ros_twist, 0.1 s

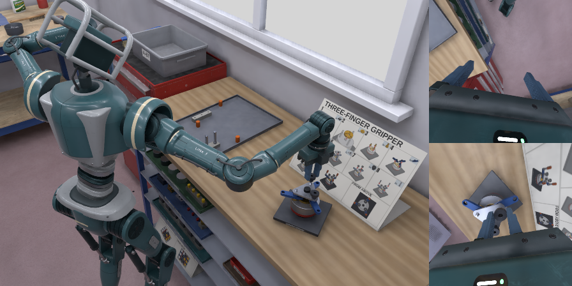R 261 -698 151, 0 0 -100, 82 -58 0, 27. L 331 248 273, 0 0 -100, -42 91 0, 110. Base. Camera -762 -862 1023, 71 37 -60, 45 -89 -1

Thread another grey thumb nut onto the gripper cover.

right_twist: {linear: {x: 0.002, y: -0.001, z: -0.005}, angular: {x: 0.00, y: 0.00, z: 0.00}}
right_gripper: {position: 0.017}
left_twist: {linear: {x: 0.000, y: 0.000, z: 0.000}, angular: {x: 0.00, y: 0.00, z: 0.00}}
left_gripper: {position: 0.110}
cmd_vel: {linear: {x: 0.000, y: 0.000}, angular: {z: 0.00}}
